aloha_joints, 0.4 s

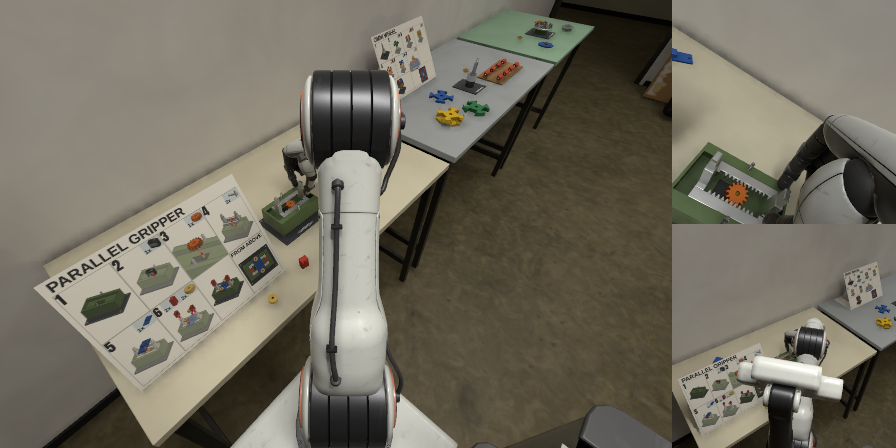R joints 48 28 98 37 45 -90, 569 -384 109, 1 6 -100, 100 -6 1, 16, tips 21 40 176, 22 93 178, 9 62 100, -15 58 90, -31 56 81. Torso joints 511. Base. Camera -6 96 756, 45 -50 -74, -74 -67 0
[0.840, 0.485, 1.711, 0.650, 0.777, -1.578, 0.12, 0.021, 0.040, 0.176, 0.022, 0.093, 0.178, 0.009, 0.062, 0.100, -0.015, 0.058, 0.090, -0.031, 0.056, 0.081, 0.511, 0.000, 0.000, 0.000]

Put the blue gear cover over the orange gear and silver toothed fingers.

[0.792, 0.402, 1.727, 0.584, 0.759, -1.415, 0.12, 0.021, 0.040, 0.176, 0.021, 0.093, 0.178, 0.009, 0.062, 0.105, -0.014, 0.058, 0.093, -0.030, 0.056, 0.084, 0.511, 0.000, 0.000, 0.000]
